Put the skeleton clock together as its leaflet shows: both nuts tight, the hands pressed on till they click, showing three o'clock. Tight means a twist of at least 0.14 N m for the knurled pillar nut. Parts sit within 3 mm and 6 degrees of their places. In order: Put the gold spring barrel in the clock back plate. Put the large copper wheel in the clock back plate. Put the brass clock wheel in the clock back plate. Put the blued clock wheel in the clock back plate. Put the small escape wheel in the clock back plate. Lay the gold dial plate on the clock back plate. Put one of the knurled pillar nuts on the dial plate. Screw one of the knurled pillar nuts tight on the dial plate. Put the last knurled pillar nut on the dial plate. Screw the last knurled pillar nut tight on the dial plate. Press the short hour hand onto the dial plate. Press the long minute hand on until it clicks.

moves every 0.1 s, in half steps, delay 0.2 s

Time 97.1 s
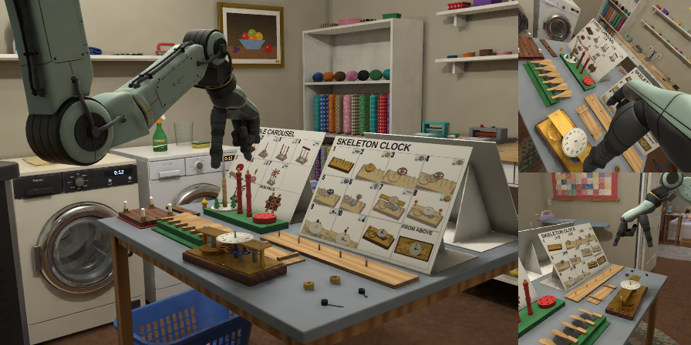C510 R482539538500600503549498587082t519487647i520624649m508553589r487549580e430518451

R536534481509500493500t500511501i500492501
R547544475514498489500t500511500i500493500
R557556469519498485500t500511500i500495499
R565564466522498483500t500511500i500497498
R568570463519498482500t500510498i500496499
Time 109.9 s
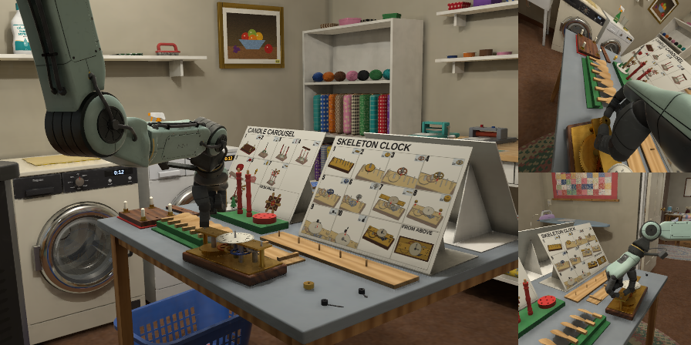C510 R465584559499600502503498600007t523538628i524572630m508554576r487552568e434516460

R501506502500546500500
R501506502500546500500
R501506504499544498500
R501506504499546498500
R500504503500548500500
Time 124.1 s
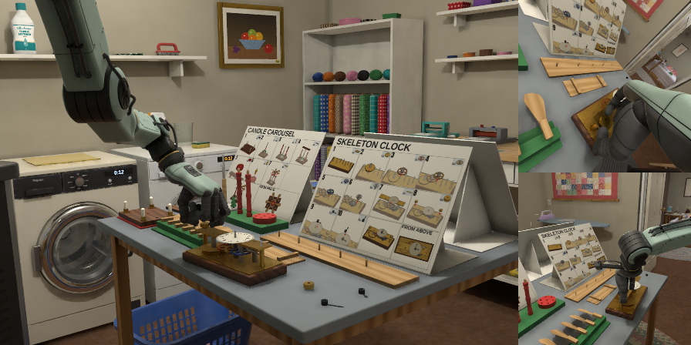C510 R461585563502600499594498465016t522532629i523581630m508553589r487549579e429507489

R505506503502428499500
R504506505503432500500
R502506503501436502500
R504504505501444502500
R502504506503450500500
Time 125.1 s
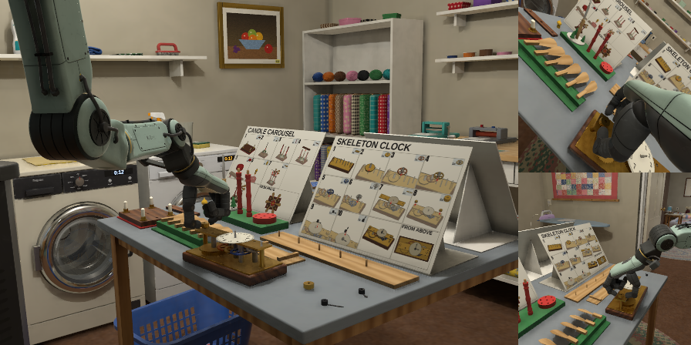C510 R463585559501600501562498578016t522532629i523581630m508553589r487549579e429517457

R504504505500454500500
R504504505501454502500
R504506505501454502500
R502506503500454500500
R501506504498454501500
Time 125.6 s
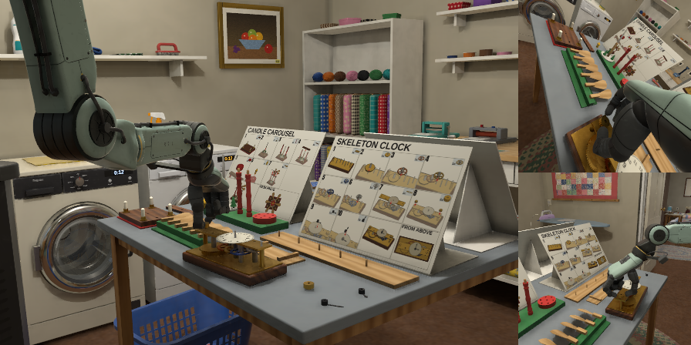C510 R464585559500600502522498598016t522532629i523581630m508553589r487549579e431517457

R502506506498450501500
R502506506498444501500
R501506504500440503500
R502506506500438503500
R504506505498432501500
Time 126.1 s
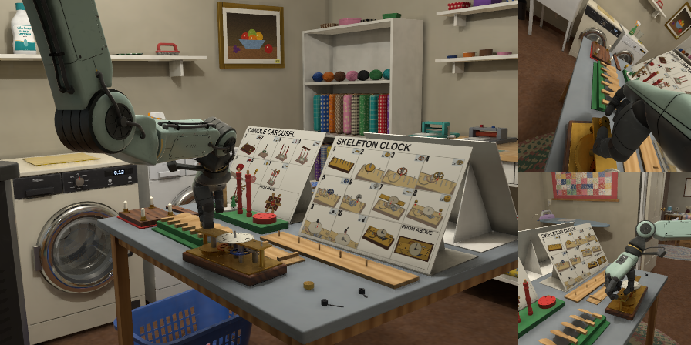C510 R465585559499600502474498596016t522532629i523581630m508553589r487549579e437515465

R501506504498426501500
R502506506498424501500
R503508507497424500500
R503510510497424500500
R503510510497434500500
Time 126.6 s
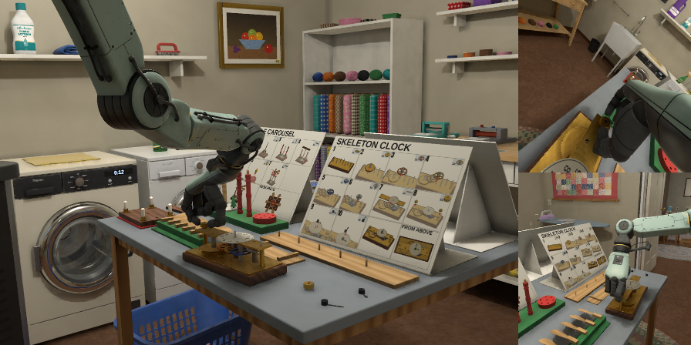C510 R467585560498600502419497559016t522532629i523581630m508553589r487549579e450507483

R505508509497452500500
R505510509497472500500
hold
hold
R506510511500500500500
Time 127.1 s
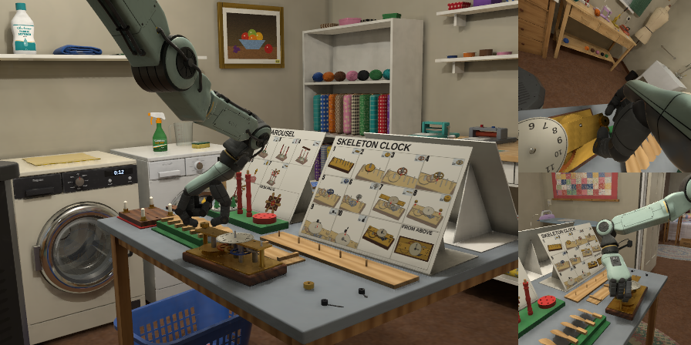C510 R467585562498600500401498510016t522532629i523581630m508553589r487549579e459492502

hold
hold
R506512511t500504500i500496500
Rt500505500i500495500
R506512511i501495500
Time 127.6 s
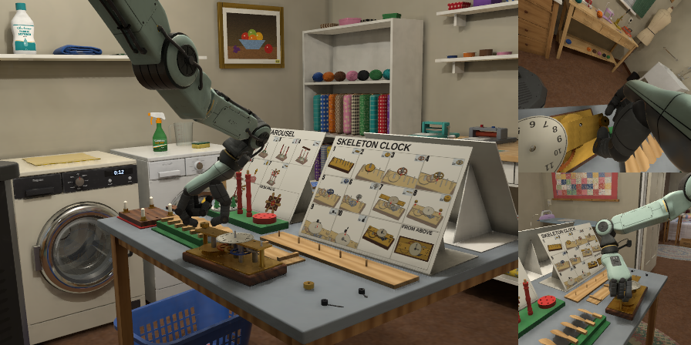C510 R467585562498600500400498509016t522532629i523580630m508553589r487549579e459492503

Ri501495500
Rt501500500i501495500
Rt501497500i500499500
Rt501501498i500498498m500500499r500500499
Rt500505497i500495497m500499496r500500496
Rt500507497i501493497
Rm500500496r500500496
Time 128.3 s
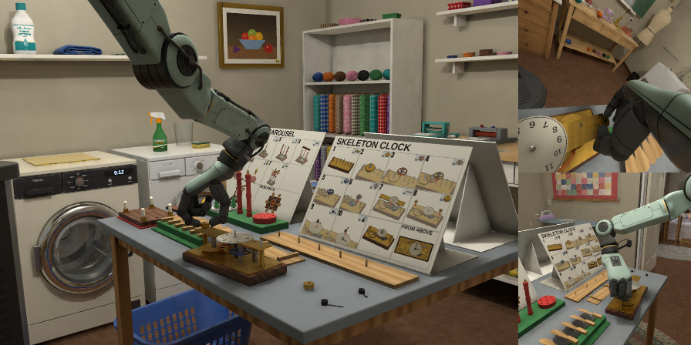C510 R467585562498600500400499509010t523535629i524574631m508553589r487549579e459492503

Rt500506498i501492497m500500496r500500497
Rm500500496r500500497
Rt501507498m500500496r500500497
Rm500500496r500501497
R506510511498508501500m500500496r500501497
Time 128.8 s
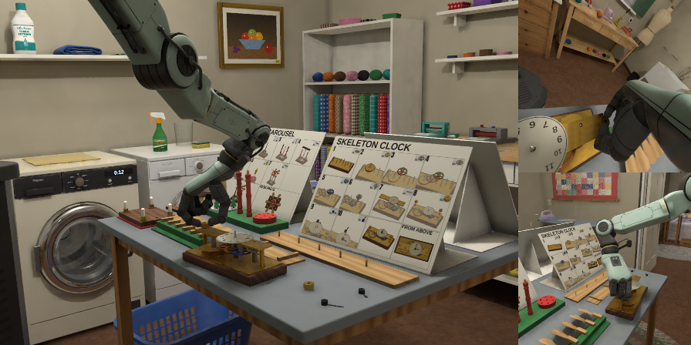C510 R467585562499600500400499509006t522537628i524573630m508552583r487549574e459492503

R506510508498524501500m500500497r500501497
R507510505501542502500
R505508503501562502500m500501498r500501498
R504506502500572500500
R504506502500576500500
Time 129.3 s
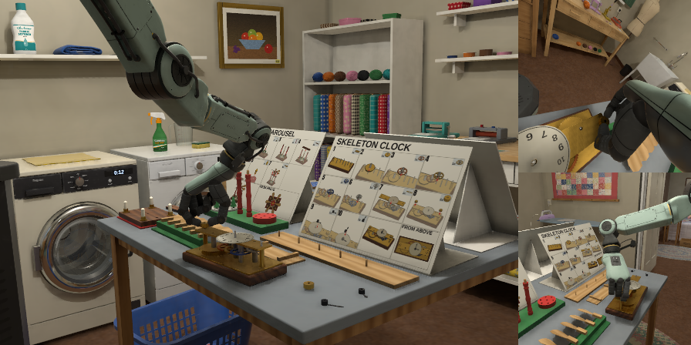C510 R467585562498600500404498527006t522538628i524573630m508552577r487550569e456498495

R506508501500580500500
R506508501502578499500
R503508500503570500500
R503508500503564500500
R503508500502562499500
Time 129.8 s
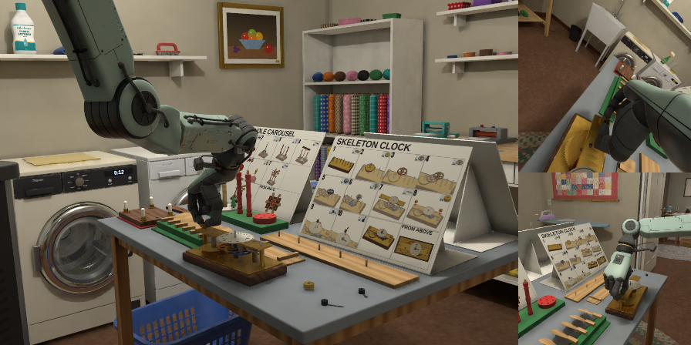C510 R466585560499600500446499584006t522538628i524573630m508553576r487551568e443512473

R501508502500556500500
R501508502500550500500
R501508502502548499500
R501508502502546499500
R501508502499546498500
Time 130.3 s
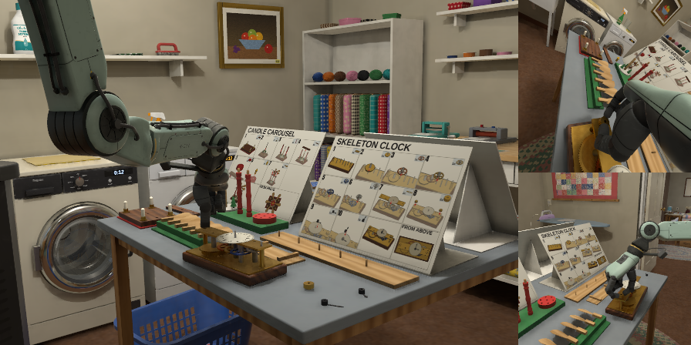C510 R465585559499600502500498600006t522538628i524573630m508553576r487551568e434516461

R500508500499546498500
R500508500500546500500
R500508500500546500500
R498508501499546498500
R498510501499548498500
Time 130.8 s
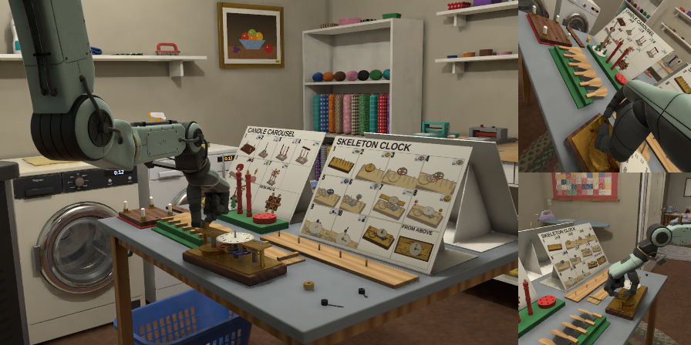C510 R463585559500600502543498590006t522538628i524573630m508553576r487551568e430517456

R498508501500550500500
R498508501500550500500
R498508501499550498500
R497508502499556498500
R497508502497566500500
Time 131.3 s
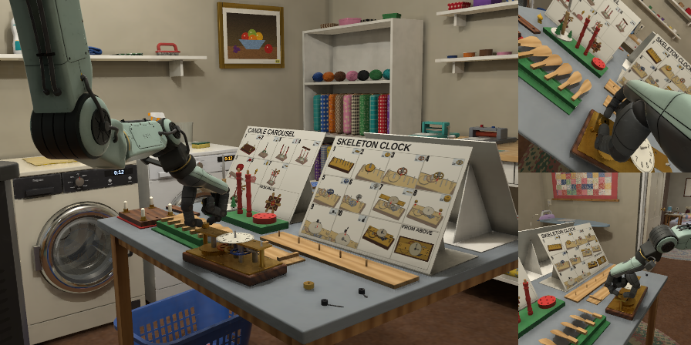C510 R462585560501600503580498561006t522538628i524573630m508553576r487551568e428517460

R498510504497570500500
R498510504497572500500
R497510505498578501500
R497510505498582501500
R498510507497580500500
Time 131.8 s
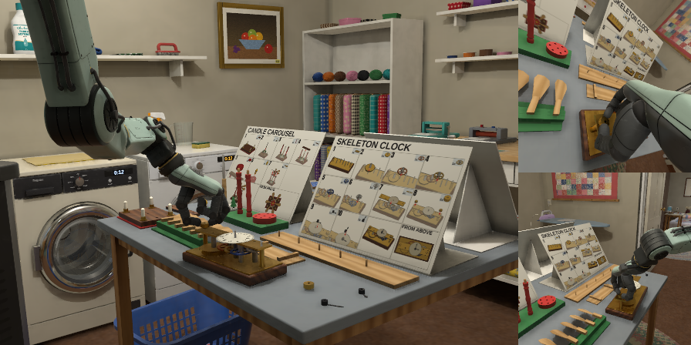C510 R461585561503600502600497502006t522538628i524573630m508553576r487551568e428513476

R498512510496578501500
R497514512497574502500
R498514514498566501500
R500514516498548501500
hold
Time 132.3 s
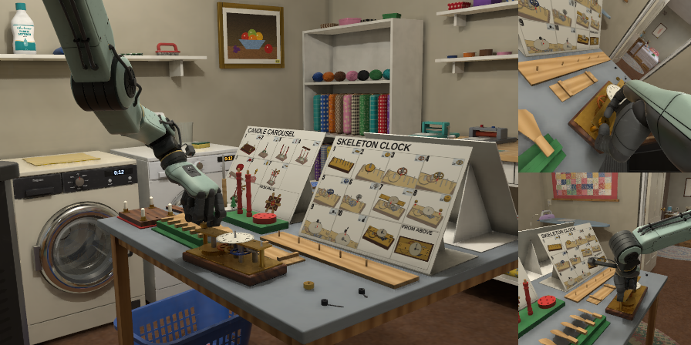C510 R462585564503600500574498433006t522538627i524573630m508553576r487551568e431499503

hold
Rt502505499m500501500r500501499
R501514514498500501500
hold
hold
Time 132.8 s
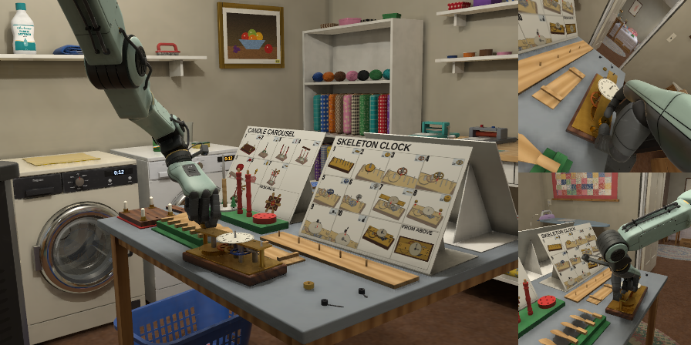C510 R462585564503600499558498419006t522538628i524573630m508553576r487551568e434491512

Rt501503499i501495498
Rt500499500i500499500
Ri500501500
R501514514498500501500t500499500
Rt500499500i500501500
R502514512t500498500i500501500
Rt500495500i499505499m500500501r500500501
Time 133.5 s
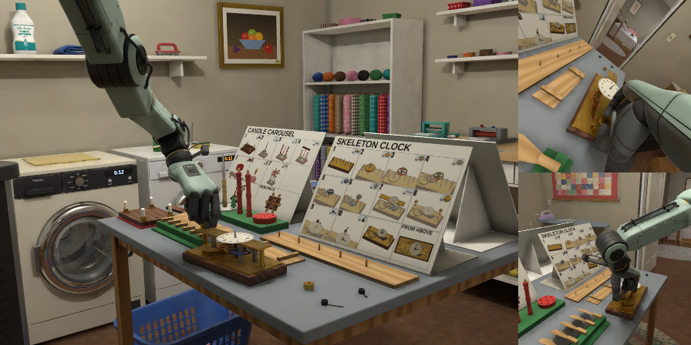C510 R462585564502600499558498418009t522537627i524575630m508554576r487552567e434491513

Rt500495501i499506500m500499506r500498506
Rt500497501m500498509
Ri500502500m500498509r500499506
R502510512500486500500m499500507r500499506
R503510510498462501500i500499500m499501505r500499506
